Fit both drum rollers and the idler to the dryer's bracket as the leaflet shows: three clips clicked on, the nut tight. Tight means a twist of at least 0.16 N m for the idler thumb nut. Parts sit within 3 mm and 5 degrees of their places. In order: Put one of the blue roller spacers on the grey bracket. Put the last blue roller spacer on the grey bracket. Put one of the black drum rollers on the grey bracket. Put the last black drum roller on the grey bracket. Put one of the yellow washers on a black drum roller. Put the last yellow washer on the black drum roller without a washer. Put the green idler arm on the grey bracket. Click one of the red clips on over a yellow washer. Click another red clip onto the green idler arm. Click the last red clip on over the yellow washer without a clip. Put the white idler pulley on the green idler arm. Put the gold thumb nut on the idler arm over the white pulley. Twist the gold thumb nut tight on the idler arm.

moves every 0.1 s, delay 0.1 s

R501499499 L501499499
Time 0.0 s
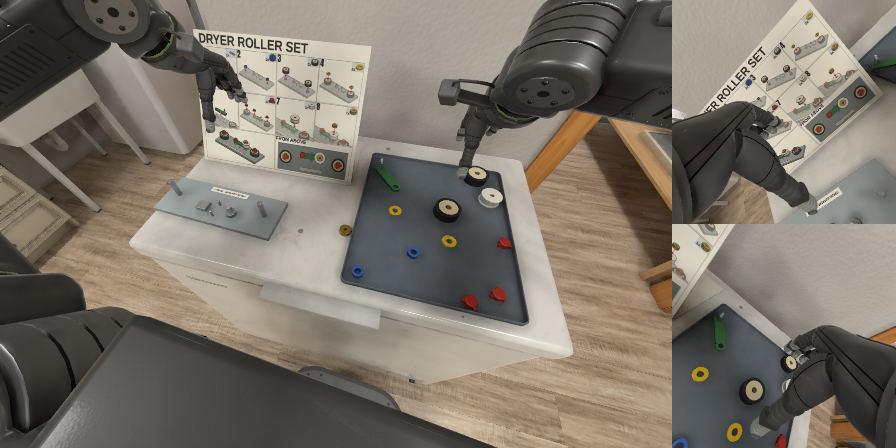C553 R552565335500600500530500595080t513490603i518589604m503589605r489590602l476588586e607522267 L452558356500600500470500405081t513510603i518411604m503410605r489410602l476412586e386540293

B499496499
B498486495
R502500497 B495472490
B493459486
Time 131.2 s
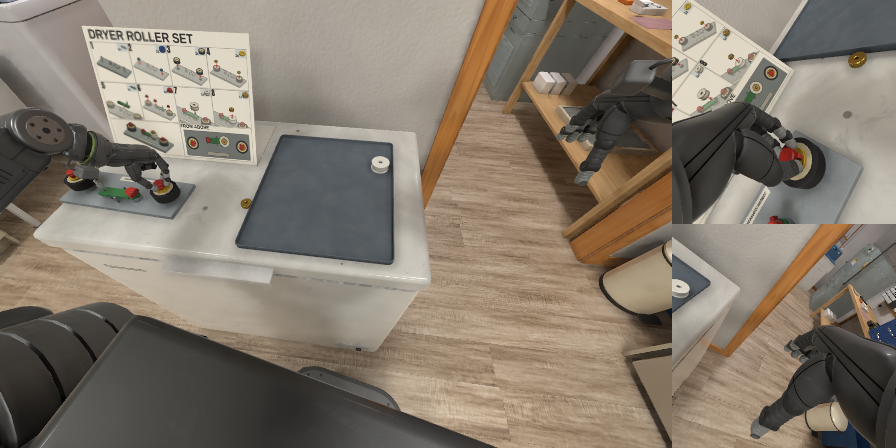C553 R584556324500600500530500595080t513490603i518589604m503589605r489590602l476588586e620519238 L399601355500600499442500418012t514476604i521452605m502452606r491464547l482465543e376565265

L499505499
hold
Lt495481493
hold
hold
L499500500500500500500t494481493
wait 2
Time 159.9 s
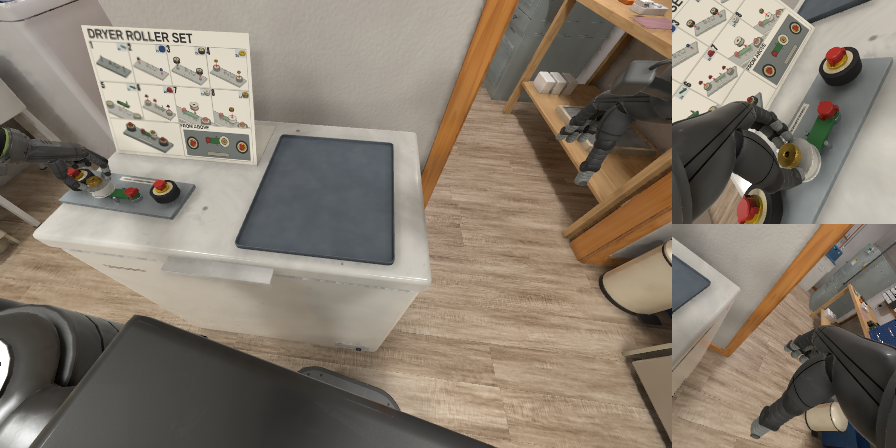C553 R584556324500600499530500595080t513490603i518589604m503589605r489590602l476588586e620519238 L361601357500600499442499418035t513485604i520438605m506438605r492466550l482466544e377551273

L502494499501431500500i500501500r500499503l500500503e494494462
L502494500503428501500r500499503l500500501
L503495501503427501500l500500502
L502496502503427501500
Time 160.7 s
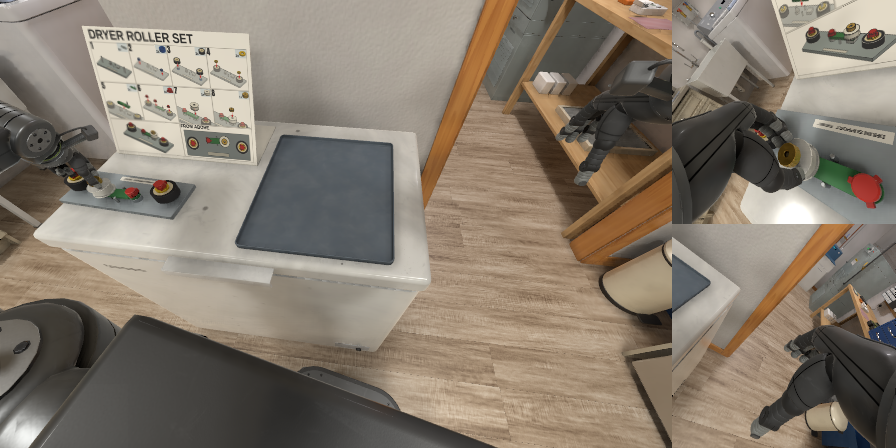C553 R584556324500600499530500595080t513490603i518589604m503589605r489590602l476588586e620519238 L361600357502600499575498434032t513483604i520439605m505438605r492466555l482467550e375548266

L500499498500500501500t500497500i500504500m500504500
L500500499500520500500t500502500m500504500
L500500499499542500500m500504500e497500481
L500501498500559500500t501495499m500501499
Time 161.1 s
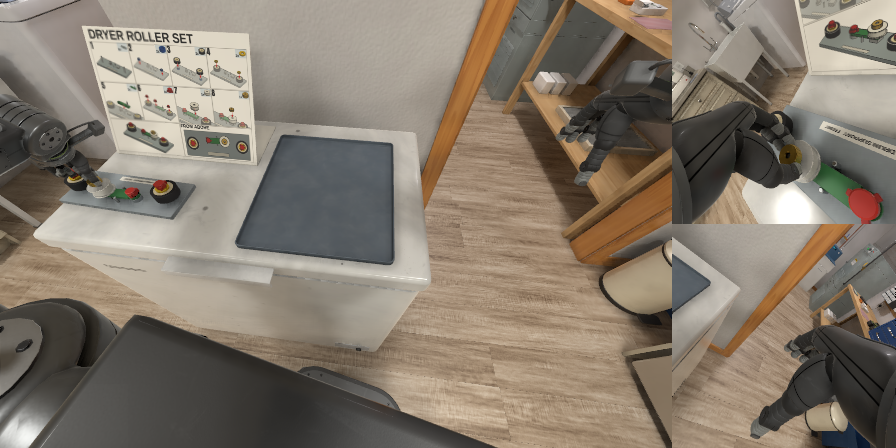C553 R584556324500600499530500595080t513490603i518589604m503589605r489590602l476588586e620519238 L361600357500600500578500438021t513478604i520445605m505443605r492467555l482467550e376548266

L500500498501568500500t501487497i499504499m500504498r500500498l500500498
L500500498502571500500t502481494i498508497m500507497l501500498
L499500499502572500500t501484495m500508497r500500497
L499500500502573500500i499510497m500510497l501500498
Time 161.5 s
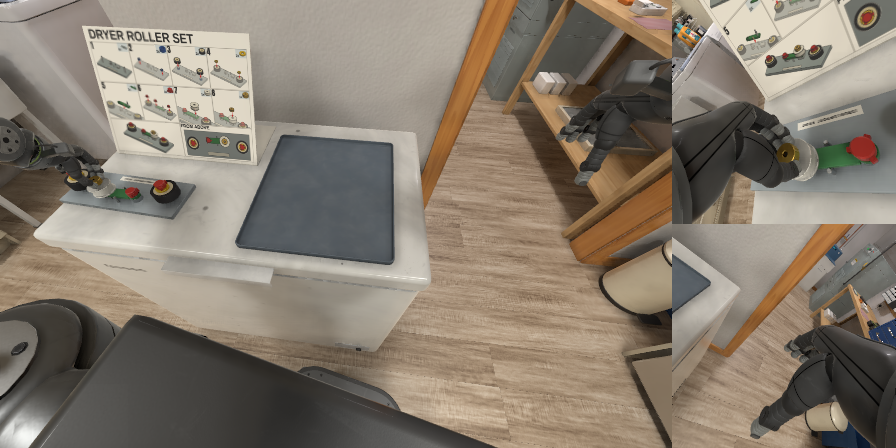C553 R584556324500600500530500595080t513490603i518589604m503589605r489590602l476588586e620519239 L361600357501600497521497402018t513475604i520446605m505444604r492467554l482467549e375548261

L499500501502572499500r500500498
L500499501503556498500t500485495r500500498l500500498
L500499501503534498500t499484495m499508497r500500498l500500498
hold
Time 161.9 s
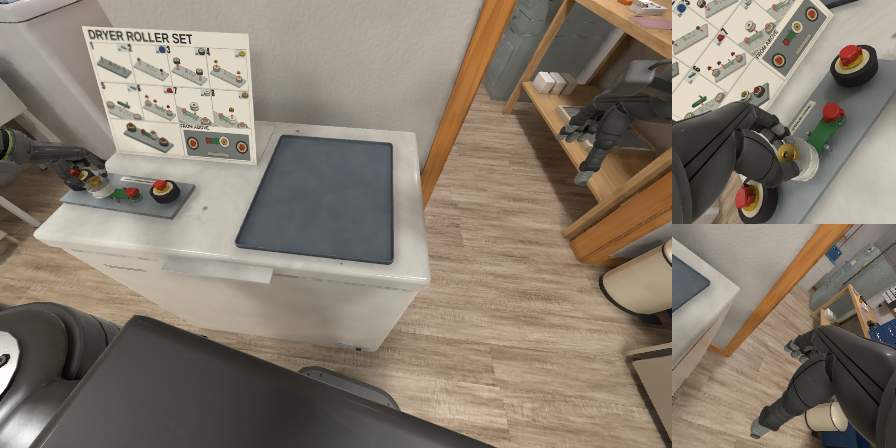C553 R584556324500600500530500595080t513490603i518589604m503589605r489590602l476588586e620519239 L360600357500600498448498415017t514476604i520447605m505445604r492467551l483467547e377551272

L501500499501506500500i498508498r500500498l500500498
hold
hold
Lr499499499l500499499
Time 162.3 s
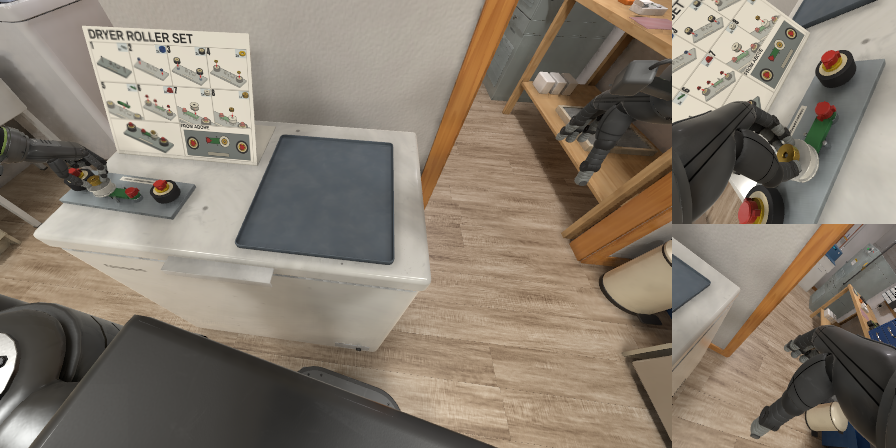C553 R584556324500600500530500595080t513490603i518589604m503589605r489590602l476588586e620519238 L361600357500600500437500423017t513476604i520447605m504445604r492467549l482467544e378551276

L500500500t500490497i499505498m500505498r500499499
L500499500500499500500t500498500i500501500m500501500r500500501l500500501
L500499500500489500500t500501500i500499500m500499500r500501501l500501501
L500499500500468500500t500501500i500498500m500498500
L500498499500448500500t500501500i500498500m500498500e492498458
